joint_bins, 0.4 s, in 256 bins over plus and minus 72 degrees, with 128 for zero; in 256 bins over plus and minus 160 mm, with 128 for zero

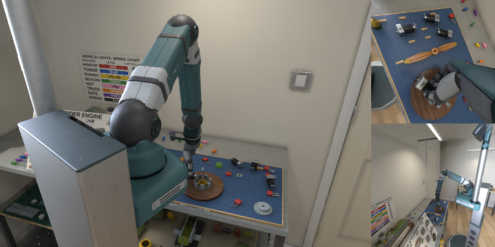R joints -21 56 113 12 -28, 407 133 85, -40 -46 -80, 52 60 -60, 10, tips 15 29 124, 15 63 125, 6 45 62. Torso joints 838. Base. Camera -278 -458 794, 66 59 -47, 66 -75 -1

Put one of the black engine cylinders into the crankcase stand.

128 130 127 127 128 0 128 128 128 128 128 128 128 128 128 128 128 128 128
